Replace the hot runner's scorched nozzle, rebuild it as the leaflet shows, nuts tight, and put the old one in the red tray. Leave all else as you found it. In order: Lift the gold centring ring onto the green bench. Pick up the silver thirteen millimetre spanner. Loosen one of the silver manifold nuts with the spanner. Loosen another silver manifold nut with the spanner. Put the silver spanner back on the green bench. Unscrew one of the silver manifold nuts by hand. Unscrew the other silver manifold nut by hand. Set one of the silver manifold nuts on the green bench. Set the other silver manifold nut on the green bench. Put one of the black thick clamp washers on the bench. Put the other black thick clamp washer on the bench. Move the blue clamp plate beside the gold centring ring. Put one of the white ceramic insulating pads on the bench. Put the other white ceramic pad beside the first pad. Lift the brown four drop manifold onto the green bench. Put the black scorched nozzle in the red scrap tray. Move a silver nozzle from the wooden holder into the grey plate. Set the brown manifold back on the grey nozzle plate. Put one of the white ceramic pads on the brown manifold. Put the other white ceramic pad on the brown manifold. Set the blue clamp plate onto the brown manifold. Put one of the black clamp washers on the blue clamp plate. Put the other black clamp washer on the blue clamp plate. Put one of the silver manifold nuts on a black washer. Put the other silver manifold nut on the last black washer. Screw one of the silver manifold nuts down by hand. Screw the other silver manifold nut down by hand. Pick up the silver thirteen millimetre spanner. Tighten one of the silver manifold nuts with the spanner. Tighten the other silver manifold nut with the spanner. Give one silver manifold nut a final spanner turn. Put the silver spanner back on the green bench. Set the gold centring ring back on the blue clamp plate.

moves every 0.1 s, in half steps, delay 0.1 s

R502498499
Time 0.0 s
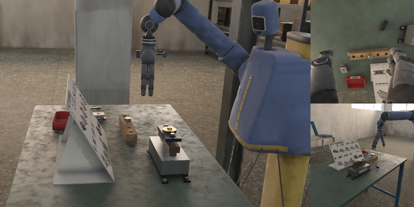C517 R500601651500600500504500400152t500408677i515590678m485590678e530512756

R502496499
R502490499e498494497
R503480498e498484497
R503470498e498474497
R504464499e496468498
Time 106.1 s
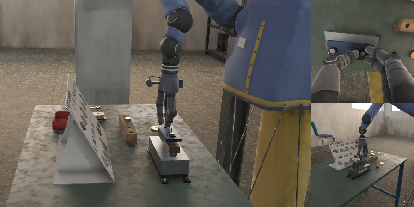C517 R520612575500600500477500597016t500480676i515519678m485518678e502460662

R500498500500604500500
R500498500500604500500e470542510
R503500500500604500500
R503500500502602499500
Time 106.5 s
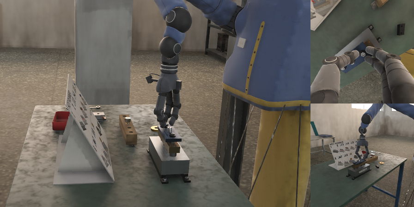C517 R519612576500600499558500582016t500480676i515519678m485518678e495467666

R503498500502604499500e475540507
R501500502501604502500
R503498500501602502500
R504498502500602500500e477540510
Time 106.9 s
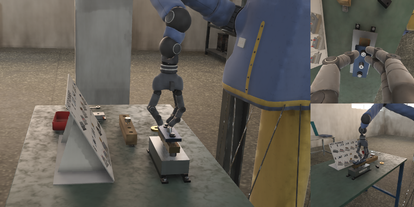C517 R519612576500600500598500520016t500480676i515519678m485518678e490475668

R501498502500604500500
R503498500500602500500e482538506
R504500499500600500500
R506500501500600500500e484536505
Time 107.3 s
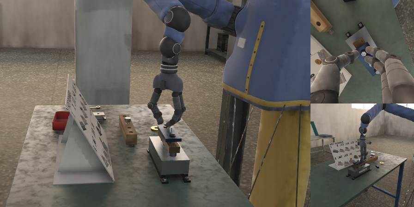C517 R519612576500600499585500448016t500480676i515519678m485518678e485483670

R506498501500598500500
R504498502500598500500e488532501
R504498499500600500500
R504498499500598500500
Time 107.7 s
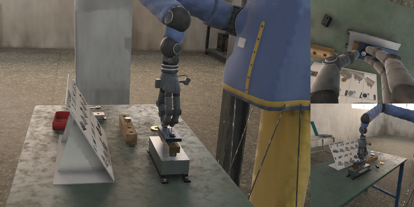C517 R520612577500600500529500404016t500480676i515519678m485518678e482490672

R506500498500598500500e490534500
R506502498500598500500
R506500498500578500500t500505500i500494500m500495500
R503498500500540500500
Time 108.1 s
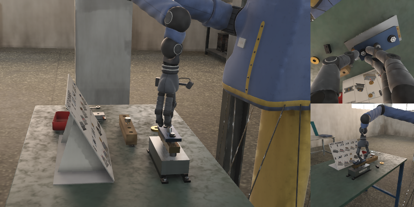C517 R520613576500600500460500408016t500480676i515519678m485518678e480497672

Rt500505500i500494500m500495500
R503498498t500505500i500494500m500495500
Rt500505500i500499499m500495500
Rt500502500m500495500
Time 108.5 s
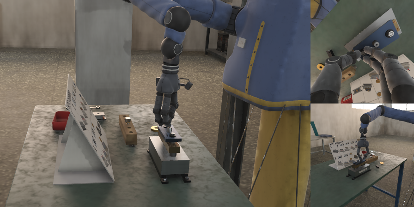C517 R520613576500600500451500413004t500486677i515513679m485512678e479499672

R502498499500478500500t500502499i500496499m500499499e503488500
R502498499500440500500t500505497i500493498m500498498
R502498499500412500500t500506497i500492498m500497498
R500500500501402502500t500507497i500493497
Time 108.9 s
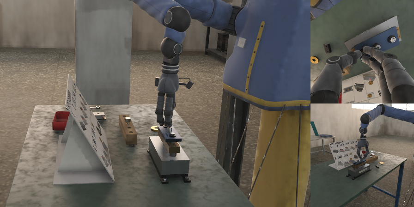C517 R520613576500600500477500403000t500487676i515511678m485509677e480496672

R500498500501400502500t500507497i500492497m500496498e512470493
R500498500501400502500m500495498
R500498500500402500500t500507497e512470496
R502498499500402500500
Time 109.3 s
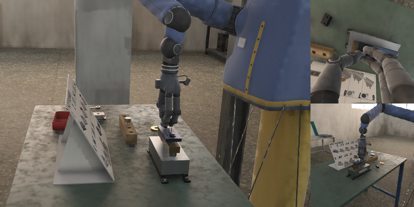C517 R520613576500600500548500412000t500488676i515511678m485509677e482490671

R502498499500402500500
R502498499501400502500e517468490
R502498499501398502500
R502498499501396502500e522464489
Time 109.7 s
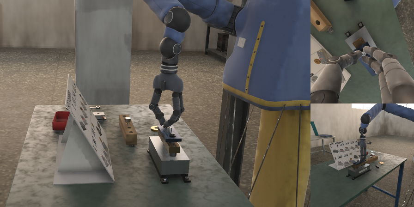C517 R519612576500600499594500466000t500488676i515512679m485510678e485483670

R502500499501396502500
R503498500501398502500
R503498500500398500500e523466488
R503500500501396502500
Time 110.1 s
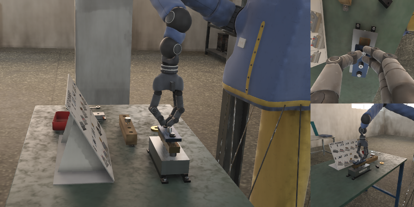C517 R520612575500600500595500530000t500488676i515511678m485510678e489476668

R504500499501398502500
R504498499501396502500e528466484
R503500500500396500500
R503500500500396500500e531464484
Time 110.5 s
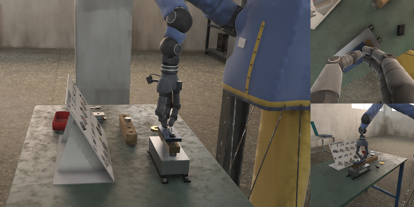C517 R520612575500600500540500592000t500488676i515509678m485511678e495468665

R504500502500398500500
R504500502500396503500
R504500502501398502500
R504500502500398500500e537466482
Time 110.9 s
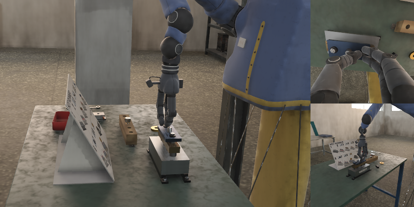C517 R520612575500600500466500594000t500487676i515507677m485511678e502460662

R502500503500396500500
R504500505500394500500
R504500505500396500500i500497499
R502500503500396500500
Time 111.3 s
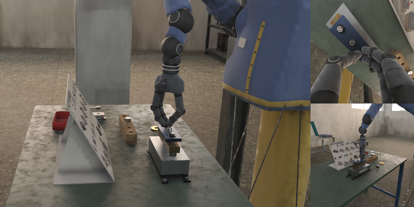C517 R521612575500600500411500545000t500487676i515507677m485511678e510452658

R501500504500396500500e543472477
R501500504500398500500t500507498m500495498
R501500504501428502500t500503499i500498499m500498499e523488488
R500500503500470500500t500499500i500500499m500501500
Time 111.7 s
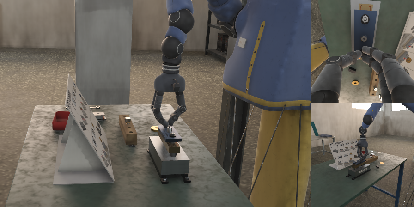C517 R521612576500600500402500481000t500487676i515508678m485510678e519445654

Rt500498500i500501500m500503500e485510504
R500498503500500500500t500497500i500503500m500504500
Rt500497499i500505500m500505500
Rt500495499i500508500m500506500
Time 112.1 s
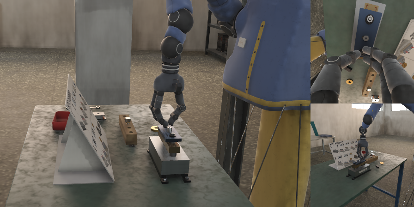C517 R520612576500600500406500467005t500484677i515509677m485512678e519445655

Rt500495500i500507500
Rt500498501i500505501
R503500498500516500500
R503498498500554500500
